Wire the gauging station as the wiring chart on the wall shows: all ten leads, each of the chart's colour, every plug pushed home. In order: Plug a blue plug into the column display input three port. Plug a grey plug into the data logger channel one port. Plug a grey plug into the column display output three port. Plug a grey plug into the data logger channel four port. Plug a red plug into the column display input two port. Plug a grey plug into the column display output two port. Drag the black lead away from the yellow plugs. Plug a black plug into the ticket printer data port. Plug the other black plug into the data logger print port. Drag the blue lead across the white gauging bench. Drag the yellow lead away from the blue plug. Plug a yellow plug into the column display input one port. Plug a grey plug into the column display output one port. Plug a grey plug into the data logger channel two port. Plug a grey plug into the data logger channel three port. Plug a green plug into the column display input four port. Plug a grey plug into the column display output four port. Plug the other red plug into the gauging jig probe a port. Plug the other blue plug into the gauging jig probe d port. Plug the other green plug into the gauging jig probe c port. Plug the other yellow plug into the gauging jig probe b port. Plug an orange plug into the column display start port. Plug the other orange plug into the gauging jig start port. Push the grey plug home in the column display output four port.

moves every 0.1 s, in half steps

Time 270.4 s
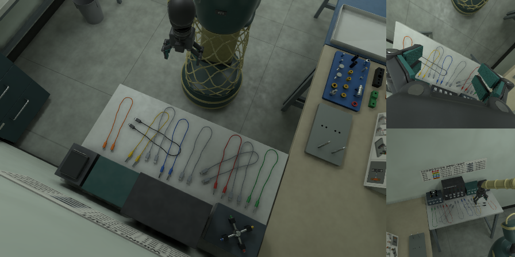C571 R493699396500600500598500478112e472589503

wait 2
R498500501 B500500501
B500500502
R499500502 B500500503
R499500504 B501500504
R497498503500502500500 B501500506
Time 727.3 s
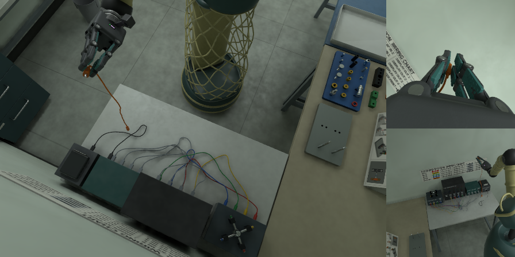C571 R445619334493474404431432523013e494542454

R595498477501496496500
R596500475501496496500e554500494
R595502470499494498500
R595502469499494498500e554506489
R595500469501494496500
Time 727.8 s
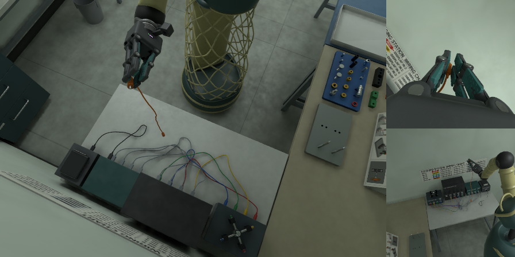C571 R471619326496474404427434521013e508543452

R597500469501496496500e556506494
R595498470499496496500e557506490
R595500470499496496500
R593502470501494496500e552510493
R592502472501494496500
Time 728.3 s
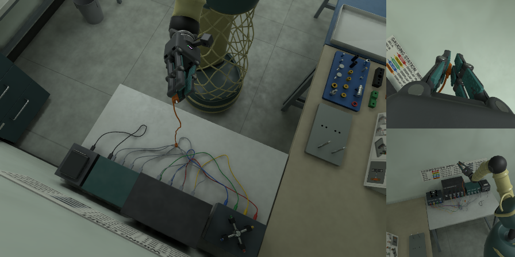C571 R496620318499475403424437517013e523545450

R596500473499496498500
R596502473499496496500e552514493
R596504473499494496500
R596506473501494496500e548516494
R596506473501494496500e519508491
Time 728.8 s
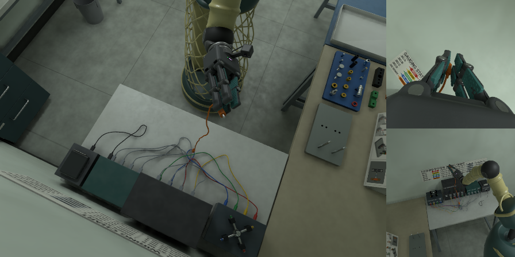C571 R522621310502474403421440514013e537548448

R596506475504492495500e490502486
R593506476504492495500
R589508477504490495500
R588510479503490497500
R586510480503492497500
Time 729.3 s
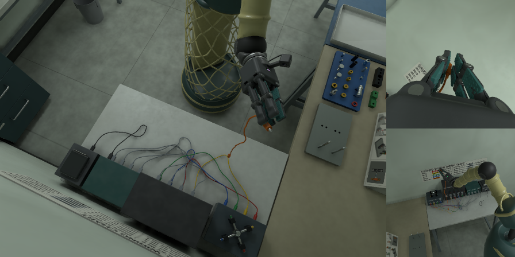C571 R547623304508477403418444507013e539550444

R579510482504492495500e488510478
R574506483504492495500
R568506483503492497500
R565508484501494496500
R565510484501494496500
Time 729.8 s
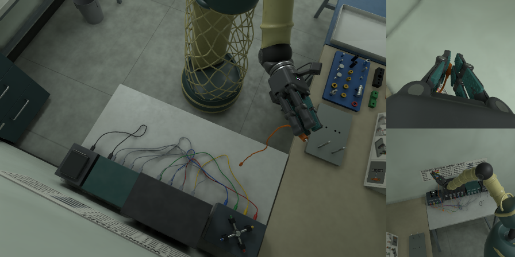C571 R567625299513479403415447500013e541554439

R560510483502494499500
R551510484502494499500
R544508486503496497500e520514489
R543508488503496497500
R545508491502496499500
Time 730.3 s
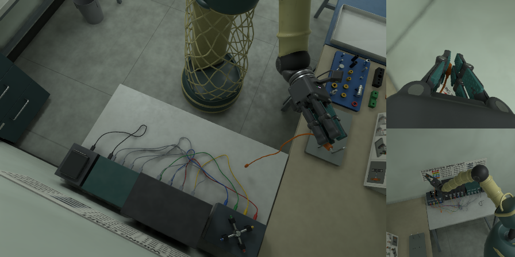C571 R580628295516481403414450496013e545558436

R538508491502496499500
R528506490
R523504492502498499500
R520504496e513506498
R518504497500498500500
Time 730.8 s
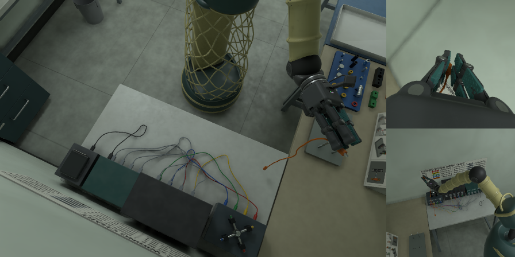C571 R588630292518482403413451493013e548560433

R518504497500498500500e497504491
R514504496e483502487
hold
R500500500500498500500
hold
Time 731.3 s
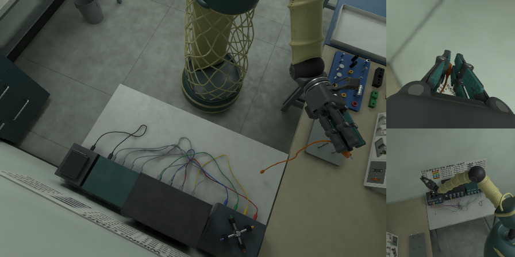C571 R591631291519483403413451492013e547561431

R503498503
hold
hold
hold
hold
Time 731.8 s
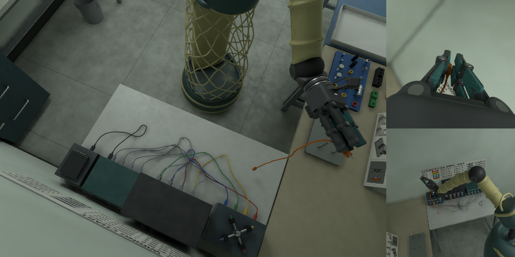C571 R591631292519483403413451492013e547561431

hold
hold
hold
hold
hold
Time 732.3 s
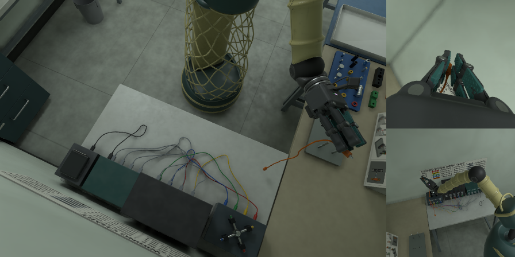C571 R591631292519483403413451492013e547561431

hold
hold
hold
hold
hold
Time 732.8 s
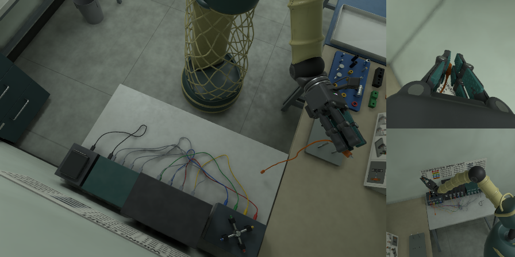C571 R591631292519483403413451492013e547561431

hold
hold
hold
hold
hold
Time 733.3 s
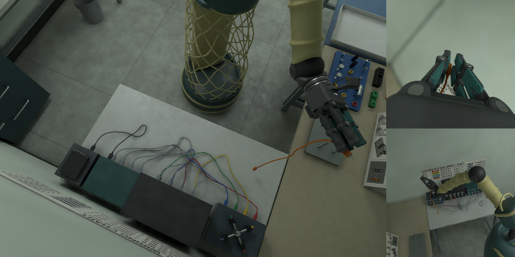C571 R591631292519483403413451492013e547561431

hold
hold
hold
hold
hold
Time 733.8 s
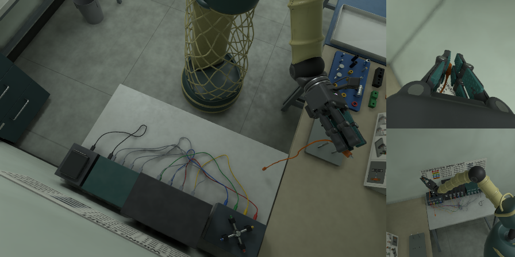C571 R591631292519483403413451492013e547561431

hold
hold
hold
hold
hold
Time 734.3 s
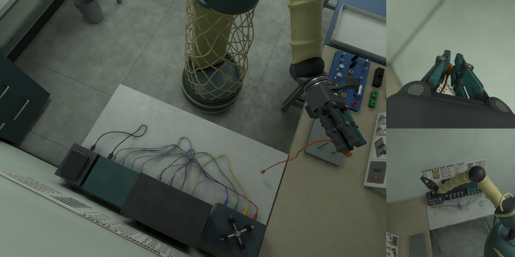C571 R591631292519483403413451492013e547561431

hold
hold
hold
hold
hold
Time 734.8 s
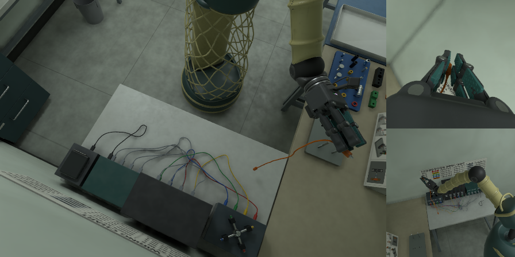C571 R591631292519483403413451492013e547561431

hold
hold
hold
hold
hold
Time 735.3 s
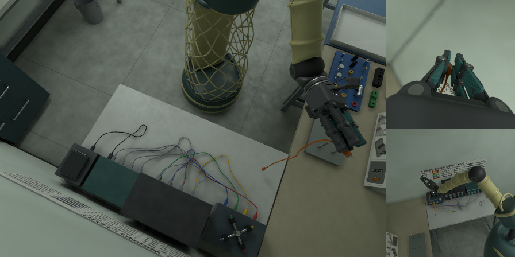C571 R591631292519483403413451492013e547561431

hold
hold
hold
hold
hold
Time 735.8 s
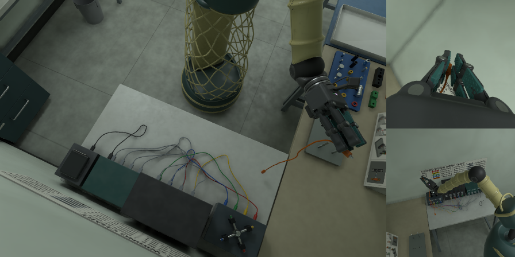C571 R591631292519483403413451492013e547561431

hold
hold
hold
hold
hold
